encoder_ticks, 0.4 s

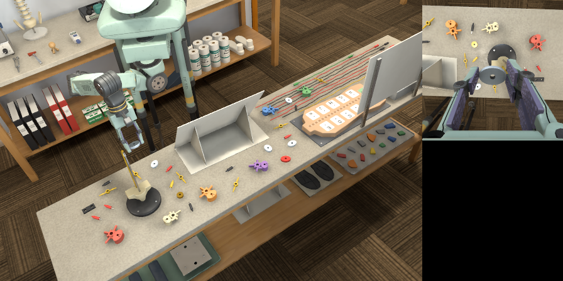R joints 56 113 -64 90 -67 103 14, 724 -15 1109, 16 11 -98, 52 -86 -1, 44. Torso joints 616. Base. Camera 1672 338 2039, -70 -5 -71, 4 99 -11
2679,3335,1324,3073,1288,3223,2204,44,616,0,0,2048

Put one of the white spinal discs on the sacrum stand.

2655,3360,1267,2966,1293,3329,2121,42,616,0,0,2048
